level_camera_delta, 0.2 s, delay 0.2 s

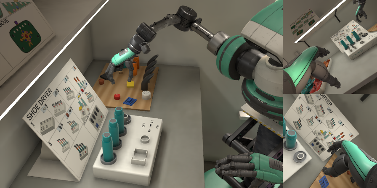R -80 605 1049, -1 100 -1, -99 -1 -16, 53, tips 15 13 124, 24 80 125, 6 81 125, -10 40 66, -22 39 59. L 259 614 542, -59 79 18, 75 62 -23, 96, tips 15 12 123, 21 -106 124, 4 -106 125, -13 -107 122, -28 -104 102. Base. Camera 806, 0 54 84, 100 -1 0

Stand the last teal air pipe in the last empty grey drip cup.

R498503588501511499500t500500500i500500500r500500500l500500500 L500500500500500500500 B500500500
